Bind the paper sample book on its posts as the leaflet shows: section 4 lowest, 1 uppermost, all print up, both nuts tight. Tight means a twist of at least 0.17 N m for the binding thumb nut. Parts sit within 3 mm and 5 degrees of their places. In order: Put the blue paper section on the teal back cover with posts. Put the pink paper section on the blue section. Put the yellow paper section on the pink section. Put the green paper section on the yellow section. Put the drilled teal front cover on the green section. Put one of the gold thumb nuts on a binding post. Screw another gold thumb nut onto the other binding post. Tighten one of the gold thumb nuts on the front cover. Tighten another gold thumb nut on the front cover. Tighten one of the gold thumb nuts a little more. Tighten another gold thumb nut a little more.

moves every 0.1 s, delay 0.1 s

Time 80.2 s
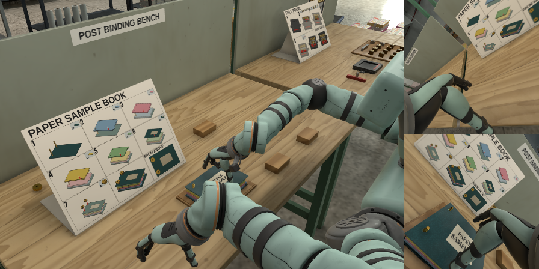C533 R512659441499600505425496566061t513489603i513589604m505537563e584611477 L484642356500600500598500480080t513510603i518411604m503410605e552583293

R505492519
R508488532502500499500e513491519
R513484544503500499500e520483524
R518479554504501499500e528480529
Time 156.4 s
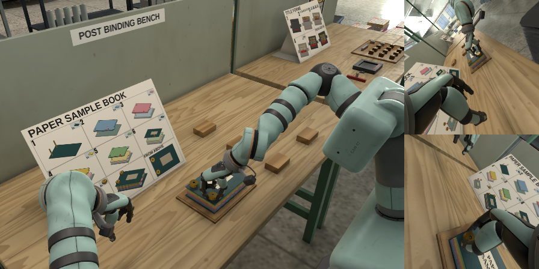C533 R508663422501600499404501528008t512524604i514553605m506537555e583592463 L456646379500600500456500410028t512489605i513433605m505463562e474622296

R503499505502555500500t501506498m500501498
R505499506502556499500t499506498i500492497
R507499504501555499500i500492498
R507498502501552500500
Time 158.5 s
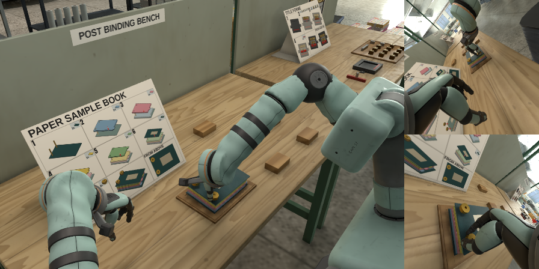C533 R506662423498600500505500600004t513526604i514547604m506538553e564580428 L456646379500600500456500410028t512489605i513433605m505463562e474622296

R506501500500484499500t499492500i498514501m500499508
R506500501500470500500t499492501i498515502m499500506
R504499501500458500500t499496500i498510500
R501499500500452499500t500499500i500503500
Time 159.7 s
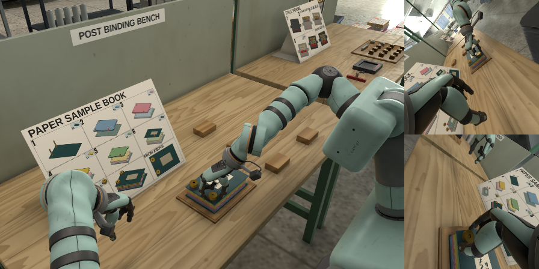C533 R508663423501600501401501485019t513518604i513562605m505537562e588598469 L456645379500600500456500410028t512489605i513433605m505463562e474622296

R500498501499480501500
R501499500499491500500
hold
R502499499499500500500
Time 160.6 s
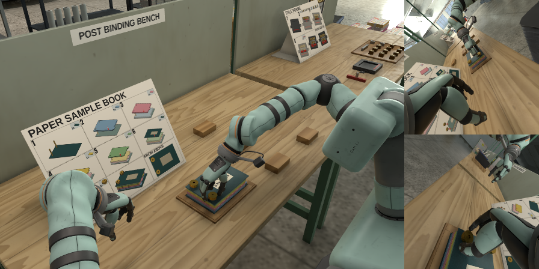C533 R508663423500600500412500452018t513518604i513561605m505537562e590605472 L456646379500600500456500410028t512489605i513433605m505463562e474622296

R502498500500506500500t500504500i500495500
R502498500500512500500t500501500i500495500
R501498500500519500500t500498500i500495500
R501499500501529500500t500502500i500497499
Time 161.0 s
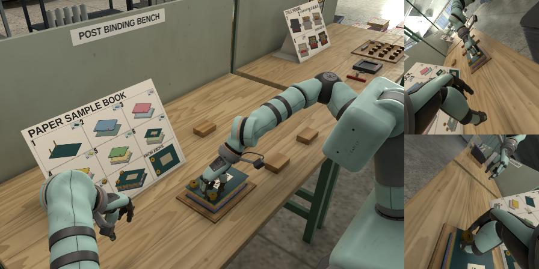C533 R508662423500600500408500462012t513521604i513556606m505537562e590602471 L456646379500600500456500410028t512489605i513433605m505463562e474622296

R502499500501539500500t501507499i501494498m500500498
R502498500500543500500t501511498i502490497m500500497
R502498500500543501500e478478474
R502498501501543501500m500500497
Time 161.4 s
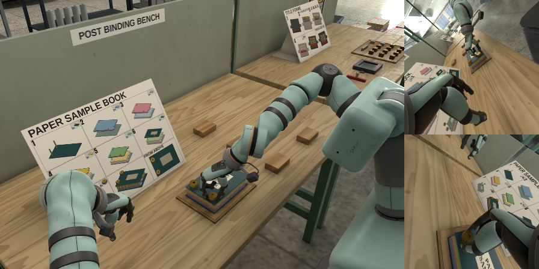C533 R508663423501600500400501507011t512522604i513555605m505537562e585594465 L456646379500600500456500410028t512489605i513433605m505463562e474622296

R502498502501543500500t502508498
R503498502500539500500m500500497
R502498500500534500500t504508498i500490497
R502498499501527500500t505508498i500491497m500500497
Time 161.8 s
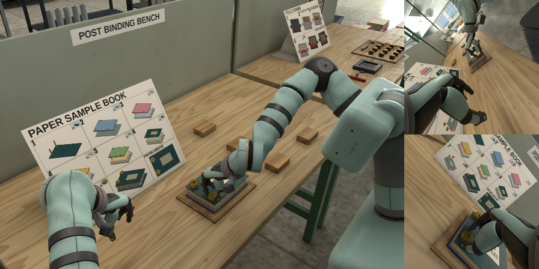C533 R508663423500600500424500565010t510523604i514554605m505537558e576584451 L456646379500600500456500410028t512489605i513433605m505463562e474622296

R502498499501519500500
R503498499500511500500t509509498m500500498
R503498500
Rt510509498m500501498
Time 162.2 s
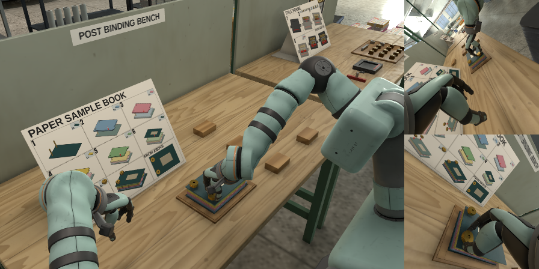C533 R508663423499600500453499588010t508523604i514554605m505537555e571581442 L456646379500600500456500410028t512489605i513433605m505463562e474622296

Rt504508498
R502498500
hold
Rt501508498
hold
Rt500507498i500493498
Rt501503499i500497499
Rt501500500i500501500
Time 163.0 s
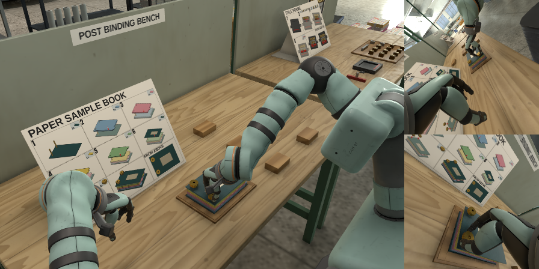C533 R507662423499600501454499589010t514524604i514553605m505538553e570581442 L456646379500600500456500410028t512489605i513433605m505463562e474622296

Rt501499500i500501500
Rt500498500i500502500
Rt500498500i500502500
Rt500496500i500504500
Rt499495500i500506500m500499504
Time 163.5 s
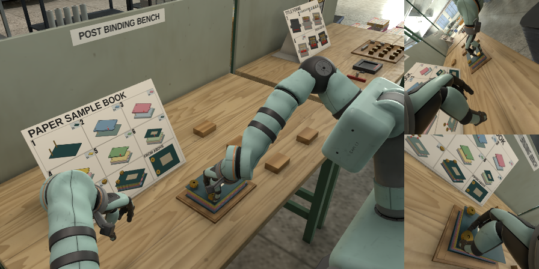C533 R508662423500600500454499589014t515521604i514557605m505538553e571581442 L456645379500600500456500410028t512489605i513433605m505463562e474622296

Ri499505500m500498506
Rt498497500m500499506
R502499500500499500500m500500505
R502499500501484499500m500500504
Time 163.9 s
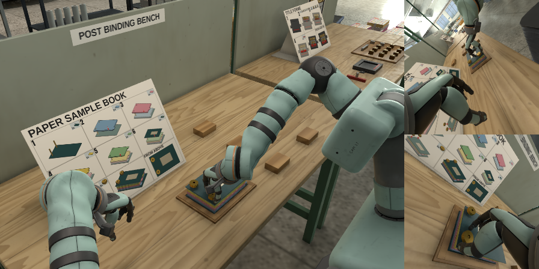C533 R508662423500600500454500589020t514516604i513562605m505536558e570581442 L456646379500600500456500410028t512489605i513433605m505463562e474622296

R502499500502466498500
R502499500503458497500
R502499499505456497500
R502498498507455497500
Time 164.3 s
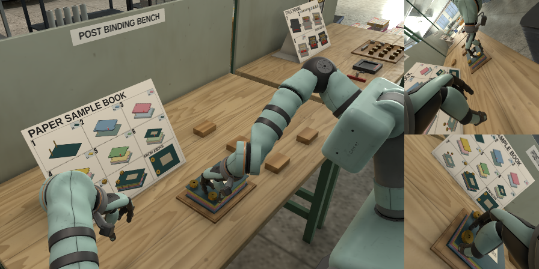C533 R508663423502600504421500562021t513516604i513563605m505536562e576585452 L456646379500600500456500410028t512489605i513433605m505463562e474622296

R502498498510456497500
R502499498513457499500
R503500498514457501500
R504500498516458504500e514513515
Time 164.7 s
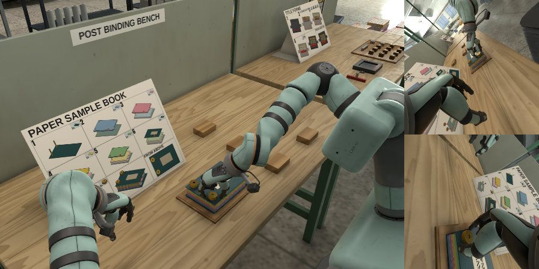C533 R508662423499598521400499499021t513516604i513563605m505536562e582593463 L456646379500600500456500410028t512489605i513433605m505463562e474622296

R505500498517459508500e515510514
R505500499517460511500e517510514
R505500500516462512500e517513514
R504499500511474508500e512507509
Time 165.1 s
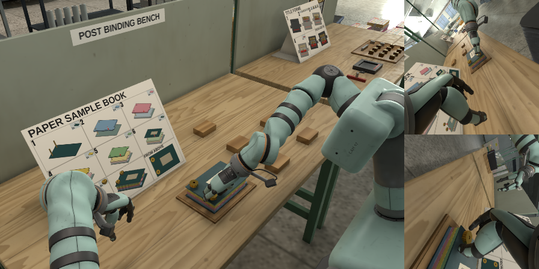C533 R508663422475590536416498445021t513516604i513563605m505536562e589597469 L456646379500600500456500410028t512489605i513433605m505463562e474622296

R503500500504490503500
hold
R501499500
hold
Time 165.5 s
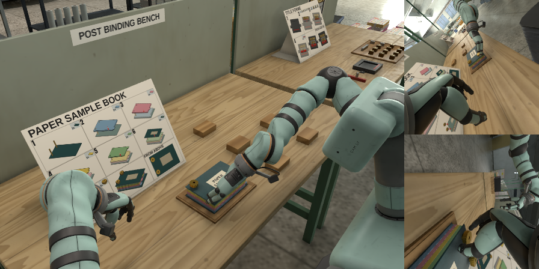C533 R509663422455582536437500422021t513516604i513563605m505536562e593599471 L456645379500600500456500410028t512489605i513433605m505463562e474622296

hold
hold
R501498500t500504500i500496500
R500499501500501500500
Rt500504500i500495500
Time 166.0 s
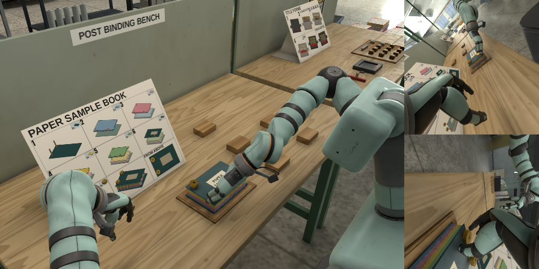C533 R509663423455582536437500422020t513516604i513562605m505536562e593599471 L456646379500600500456500410028t512489605i513433605m505463562e474622296

Rt500504500i500495500
Ri500495500
R502498500500501500500t500503500i500495500
R501498500500506500500t500503500i499500500
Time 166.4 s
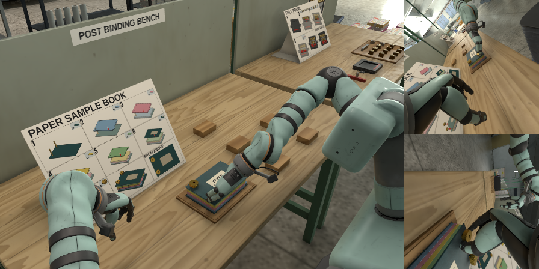C533 R508663423456582536436500423013t513521604i513556605m505536562e593599471 L456646379500600500456500410028t512489605i513433605m505463562e474622296

R501498499500511500500t500501500
R501498499500514501500t500508498i501489497m500501499
R500498499500515501500t502517495i504479493m500500498
R500498499500514500500t502514496i503482494m500500497
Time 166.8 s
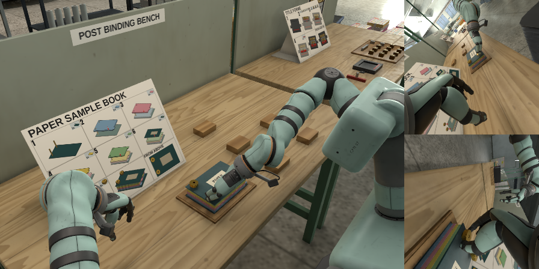C533 R508663423462582542426500433011t512522604i512556606m505536562e590600470 L456646379500600500456500410028t512489605i513433605m505463562e474622296

R501498499500511500500t503516495i503483494m500500497
R502498499501506500500t503519494i502481493m500500497
R503498499t504522492i503479491m500500497
Rt505524491i503477490
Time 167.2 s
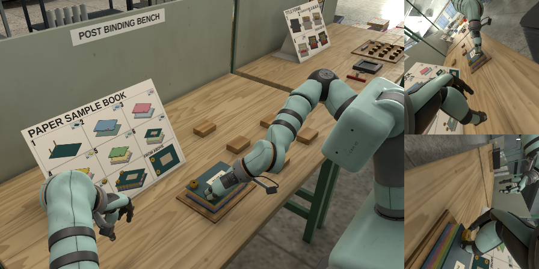C533 R508663423469582548416500446010t511523604i514553605m505537558e586599468 L456646379500600500456500410028t512489605i513433605m505463562e474622296

R503499499500500500500t505525490i502476489m500500497
hold
R503498498500501500500m500500498
R502498497500508500500
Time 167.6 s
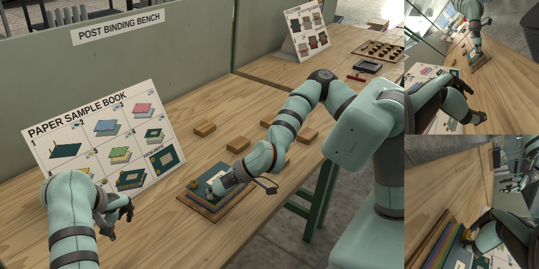C533 R508663423469582548416500446008t511524604i513553605m505536555e586599468 L456646379500600500456500410028t512489605i513433605m505463562e474622296

R502498497500514500500t506524491m500501498
R502497497500513500500
R502497497500510500500
R503497498500506500500t509525490i504477490
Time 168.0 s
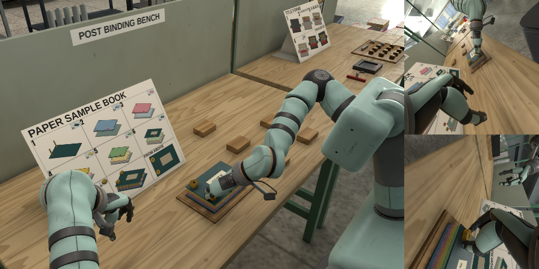C533 R508663423476582552408499460009t509524604i513552605m505537553e581598464 L456646379500600500456500410028t512489605i513433605m505463562e474622296

hold
R503498498
hold
R502498499500500500500
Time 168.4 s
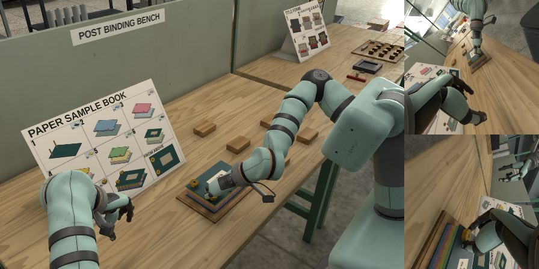C533 R508663423479582553406499465009t510524604i515553605m505537553e580598463 L456646379500600500456500410028t512489605i513433605m505463562e474622296

hold
Rt510525490
hold
Rt509522492i501480492
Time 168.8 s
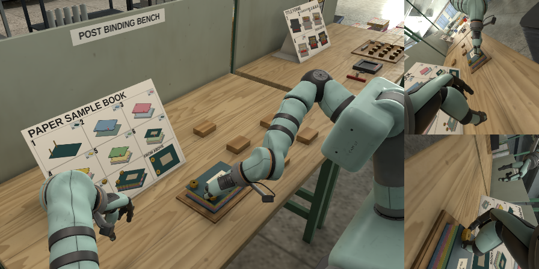C533 R508663423479582553406499465009t510524604i515552605m505537553e580598464 L456646379500600500456500410028t512489605i513433605m505463562e474622296

Rt504510498i500491498
Rt499500500i501500500
Rt500499500i502501500
Rt500499500i501501500
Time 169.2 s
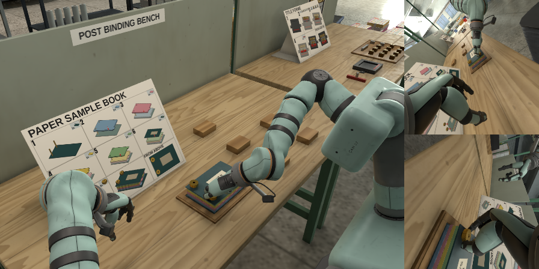C533 R508663423479582553406499465011t510522604i515554605m505537553e580598463 L456646379500600500456500410028t512489605i513433605m505463562e474622296

Rt501498500i501501500
Rt500496500i500503500
Rt502494500i499507500m500499504
Rt502496500i498507500m500500505
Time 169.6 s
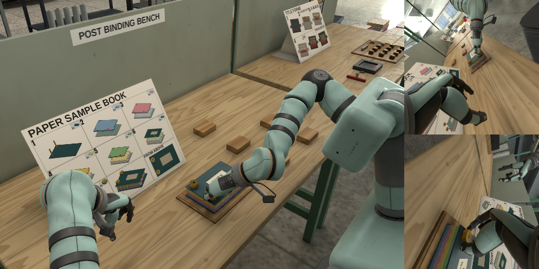C533 R508663423479582553406499465015t510520604i516557606m505537553e580598463 L456646379500600500456500410028t512489605i513433605m505463562e474622296

Rt502498500i498503500m500500505
R501498500500499500500i498500500m500500505
R503499500500488499500t501500500m500500505
R505499500500475499500i499500500
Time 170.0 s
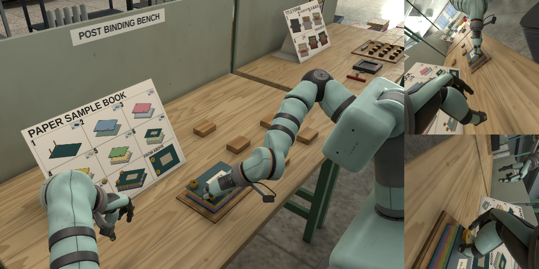C533 R508663423478582553408500461021t512516604i513562606m505537559e580598463 L456646379500600500456500410028t512489605i513433605m505463562e474622296

R506499501500468500500m500500502
R505499502500466500500
R502499501500480500500
R501498500499498501500
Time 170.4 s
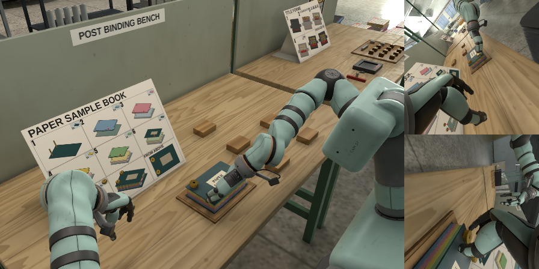C533 R509663423458582539433501426021t512516604i513562606m505537562e591601471 L456645379500600500456500410028t512489605i513433605m505463562e474622296

hold
R501499499500502500500
hold
hold
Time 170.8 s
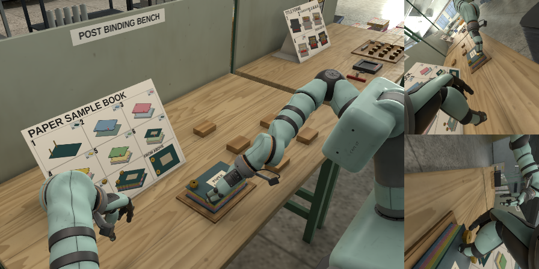C533 R509663423458582539432500427021t512516604i513562606m505537562e592601472 L456646379500600500456500410028t512489605i513433605m505463562e474622296

Rt500502500i500497500
Rt500505500i500494500
Ri500494500
Rt500504500i500494500
Rt500504500i500494500
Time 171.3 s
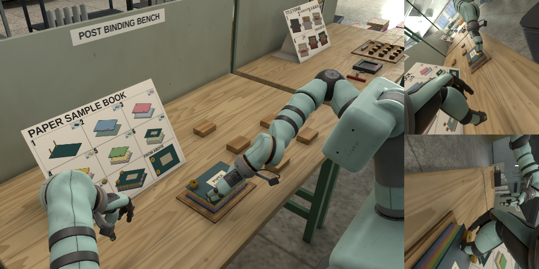C533 R509663423458582539432500427014t513520604i513557606m505537562e592601471 L456646379500600500456500410028t512489605i513433605m505463562e474622296

Rt500504500i500498499
Rt500502500i500495499
Rt501512496i502485495m500500498
Rt502522492i504476490m500500497
Rt503525490i505473488
R502498500t503525490m500500497
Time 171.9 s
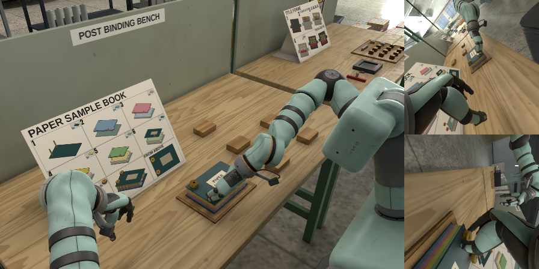C533 R509663423458582539432500427010t513523604i515554605m505537561e592601471 L456646379500600500456500410028t512489605i513433605m505463562e474622296

hold
Rt503523491i502476489m500500497
Rt503516495i502483494
Rt503511497i500488496m500500497
R501498499500505500500i500487496
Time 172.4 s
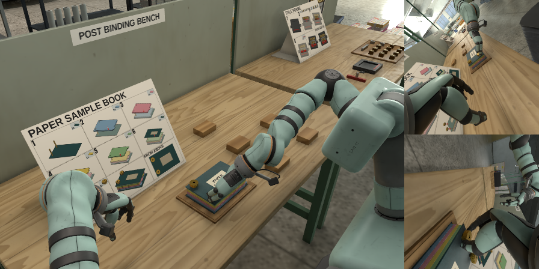C533 R509663423458582539432500427009t512523604i515553605m505537557e592601472 L456646379500600500456500410028t512489605i513433605m505463562e474622296

R501498499500510500500t502511497i500487496m500500498
R501498500500512500500t502514496i502485495m500501498e490498494
R500498500500512501500t502515496i502484495
R501498501500508501500t502516495i503481493
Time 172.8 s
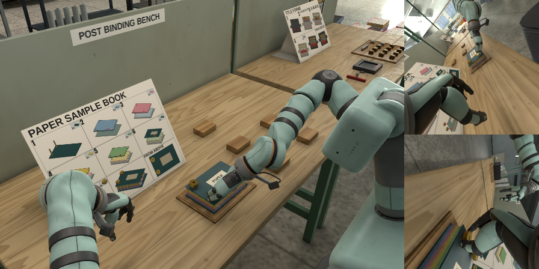C533 R509663422463582544423500436009t513524604i513554605m506537554e589601470 L456646379500600500456500410028t512489605i513433605m505463562e474622296

Rt503519494i504478492
Rt503521492i504476490
Rt503523491i502474488
R502500500
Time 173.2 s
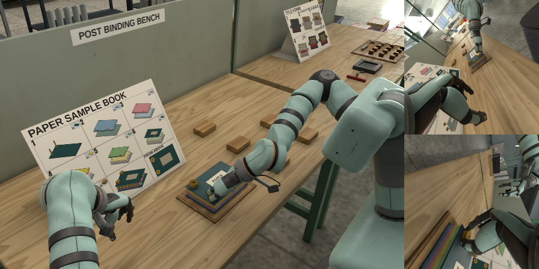C533 R508662422466582546419499441008t515524604i519552606m506538553e587600469 L456645379500600500456500410028t512489605i513433605m505463562e474622296

R501499501501501500500
R500498501501507500500
R500498501500514500500
R500498501500514500500
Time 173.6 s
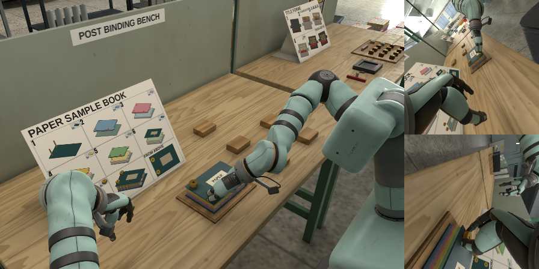C533 R509663422468582548417500445007t513525604i515552605m506538553e586600468 L456646379500600500456500410028t512489605i513433605m505463562e474622296

R500499502501511500500
R500499502501507500500
Rt506523491
hold
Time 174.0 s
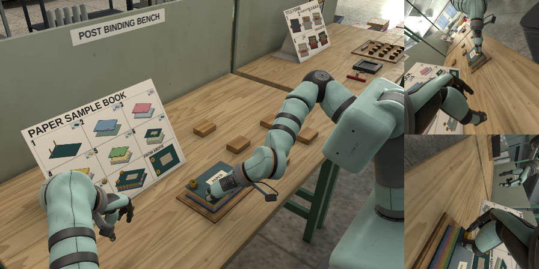C533 R508663422476582552409500459007t512525604i515551605m506538553e581599465 L456646379500600500456500410028t512489605i513433605m505463562e474622297

hold
R500499504500508500500
R499499504500516500500
R499499504500515500500
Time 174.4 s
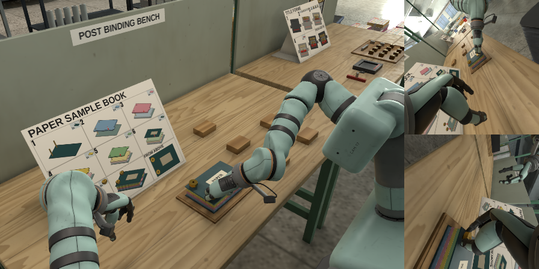C533 R508662422480582554406500466007t513525604i515551605m506538553e580598463 L456645379500600500456500410028t512489605i513433605m505463562e474622297

R500499504501511500500
R501500506501506500500
Rt501519492i502478489
hold
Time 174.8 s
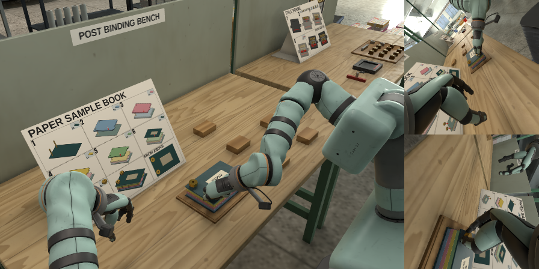C533 R508662421487582556402500478003t517529603i515550605m506538553e576597459 L456646379500600501456501410028t512489605i513433605m505463562e474622297

hold
R502499501500500500500
hold
hold
R501498502
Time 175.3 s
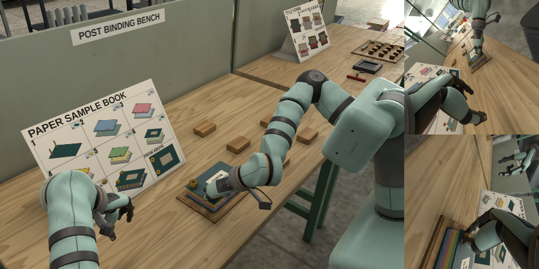C533 R508662421487582556402500478003t516529603i515550605m506538553e575597459 L456646379500600500456500410028t512489605i513433605m505463562e474622297

R502498500500500500500
hold
hold
hold
R502498500
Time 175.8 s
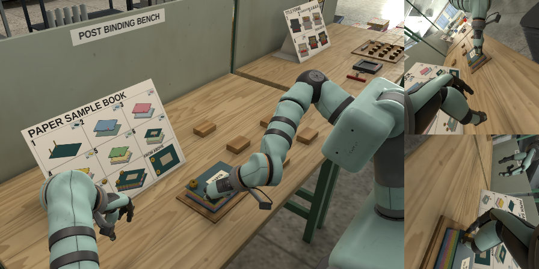C533 R508663421487582556402500478003t516528603i515550605m506538553e575596459 L456646379500600500456500410028t512489605i513433605m505463562e474622297

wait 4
Rt500511496i501487495
Rt500501500i500499500
Rt500499500i500501500
Rt500498500i500502500
Rt499498500i500502500
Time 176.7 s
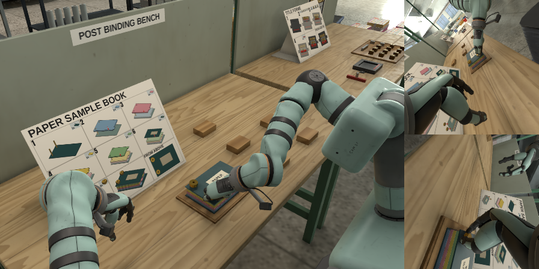C533 R508662421487582556402500478005t517527603i515552605m506538553e575596459 L456645379500600500456500410028t512489605i513433605m505463562e474622296

Rt499497500i500502500
R501499500t498490500i499509500m500499503
Rt498490501i499511500m500499506
Rt498493501i499508500m500499506
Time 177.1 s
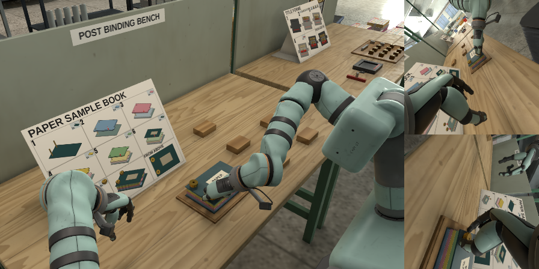C533 R508662421487582556402500478014t515521603i514558605m506537555e575596459 L456646379500600500456500410028t512489605i513433605m505463562e474622296

Rt498497501i499503500m500500505
Rm500500504
hold
R502499501502495501500
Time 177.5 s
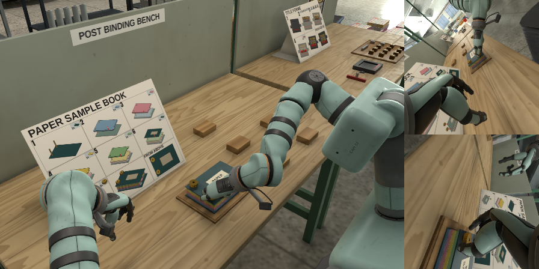C533 R508663421487582556402500478021t513516605i513563605m506537561e575596459 L456646379500600500456500410028t512489605i513433605m505463562e474622296

R503499504506482503500
R504500506508471504500
R505500505508468505500
R505500502508467506500
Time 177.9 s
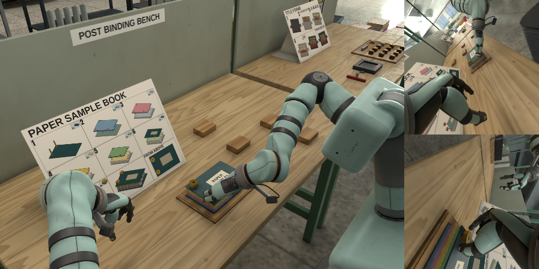C533 R508663422467576556414500449021t513516605i513563605m505537562e581600465 L456646379500600500456500410028t512489605i513433605m505463562e474622296

R505500501508466507500e530509519
R504500501506475506500e523507514
R502499500502493503500e506505504
R501499500500504501500
